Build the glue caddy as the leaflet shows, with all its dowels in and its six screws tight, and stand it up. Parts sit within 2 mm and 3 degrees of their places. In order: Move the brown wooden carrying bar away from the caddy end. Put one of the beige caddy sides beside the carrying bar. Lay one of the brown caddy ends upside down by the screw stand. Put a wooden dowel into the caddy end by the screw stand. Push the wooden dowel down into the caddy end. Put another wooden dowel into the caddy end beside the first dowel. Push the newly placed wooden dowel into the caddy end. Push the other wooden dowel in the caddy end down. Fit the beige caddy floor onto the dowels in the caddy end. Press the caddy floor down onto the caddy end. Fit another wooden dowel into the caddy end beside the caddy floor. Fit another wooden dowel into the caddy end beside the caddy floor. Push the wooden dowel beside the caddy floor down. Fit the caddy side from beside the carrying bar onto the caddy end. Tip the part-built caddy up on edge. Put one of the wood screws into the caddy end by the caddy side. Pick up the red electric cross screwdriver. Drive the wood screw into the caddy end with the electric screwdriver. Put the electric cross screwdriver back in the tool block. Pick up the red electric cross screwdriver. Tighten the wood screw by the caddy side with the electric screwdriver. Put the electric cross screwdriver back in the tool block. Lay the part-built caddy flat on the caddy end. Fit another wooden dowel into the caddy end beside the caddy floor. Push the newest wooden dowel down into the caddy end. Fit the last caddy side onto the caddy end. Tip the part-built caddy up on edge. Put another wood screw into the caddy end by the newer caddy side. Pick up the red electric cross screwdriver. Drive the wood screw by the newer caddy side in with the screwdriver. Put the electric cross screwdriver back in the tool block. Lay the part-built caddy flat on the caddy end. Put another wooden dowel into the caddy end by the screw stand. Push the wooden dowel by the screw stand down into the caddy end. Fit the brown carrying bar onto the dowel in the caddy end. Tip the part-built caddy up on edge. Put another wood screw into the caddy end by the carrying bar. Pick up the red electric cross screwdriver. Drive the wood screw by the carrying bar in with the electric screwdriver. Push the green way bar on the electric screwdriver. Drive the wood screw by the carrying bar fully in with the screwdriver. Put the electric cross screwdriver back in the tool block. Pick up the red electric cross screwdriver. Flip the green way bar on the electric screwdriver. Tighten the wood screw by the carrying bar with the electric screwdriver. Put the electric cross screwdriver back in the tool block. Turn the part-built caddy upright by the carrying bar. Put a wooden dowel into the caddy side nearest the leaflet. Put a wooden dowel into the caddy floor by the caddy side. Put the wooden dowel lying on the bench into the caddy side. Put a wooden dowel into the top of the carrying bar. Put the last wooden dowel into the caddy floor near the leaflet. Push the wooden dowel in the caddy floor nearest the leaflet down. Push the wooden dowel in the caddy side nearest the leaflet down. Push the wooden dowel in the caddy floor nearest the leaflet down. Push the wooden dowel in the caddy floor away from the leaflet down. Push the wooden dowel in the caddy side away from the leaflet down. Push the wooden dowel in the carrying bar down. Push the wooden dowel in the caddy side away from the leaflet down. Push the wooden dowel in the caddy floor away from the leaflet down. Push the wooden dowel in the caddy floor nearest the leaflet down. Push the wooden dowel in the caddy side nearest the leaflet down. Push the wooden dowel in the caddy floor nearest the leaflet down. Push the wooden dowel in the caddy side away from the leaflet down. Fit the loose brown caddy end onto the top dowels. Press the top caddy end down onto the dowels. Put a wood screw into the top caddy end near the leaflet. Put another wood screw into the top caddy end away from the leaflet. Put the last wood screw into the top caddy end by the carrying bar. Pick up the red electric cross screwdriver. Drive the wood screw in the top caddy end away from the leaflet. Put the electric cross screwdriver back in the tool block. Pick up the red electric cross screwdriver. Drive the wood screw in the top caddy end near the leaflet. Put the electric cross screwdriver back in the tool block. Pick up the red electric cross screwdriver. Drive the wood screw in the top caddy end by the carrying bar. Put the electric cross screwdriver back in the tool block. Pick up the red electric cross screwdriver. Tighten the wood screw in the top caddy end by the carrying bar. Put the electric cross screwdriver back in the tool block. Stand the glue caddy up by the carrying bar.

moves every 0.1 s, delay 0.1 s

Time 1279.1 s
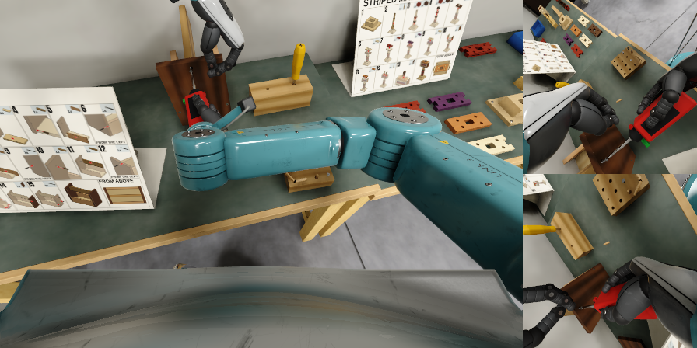C563 R477589335464502593520598506028t504521623i522557622m503572625e555570298 L480579349454588489414453479000t514443616i521455620m504449622e429519304 E500562

hold
hold
hold
hold
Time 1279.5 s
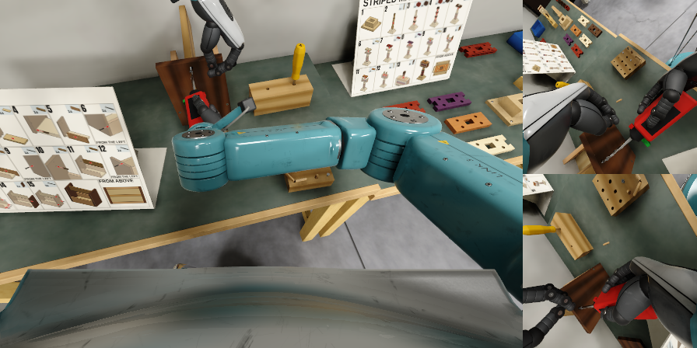C563 R477589335464502593520598506028t504521623i522557622m503572625e555570298 L480579349454588489414453479000t514443616i521455620m504449622e429519304 E500562

hold
hold
hold
hold
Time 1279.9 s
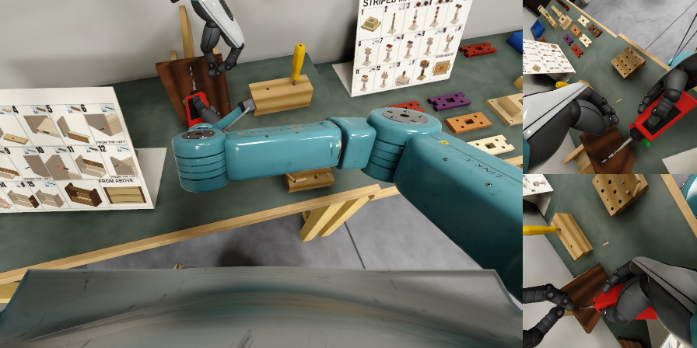C563 R477589335464502593520598506028t504521623i522557622m503572625e555570298 L480579349454588489414453479000t514443616i521455620m504449622e429519304 E500562

hold
hold
hold
hold
